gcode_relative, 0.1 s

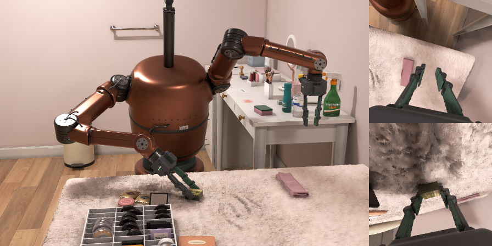R 700 44 29, 30 68 -67, -91 41 0, 53. L 500 590 235, -1 0 -100, 0 100 0, 34. Camera 2342 -137 807, -95 9 -29, 10 100 -1

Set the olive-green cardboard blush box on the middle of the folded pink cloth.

T1 G91 G1 X-0.3 Y3.3 Z10.7 A0.0 B0.0 C0.0 S43.5
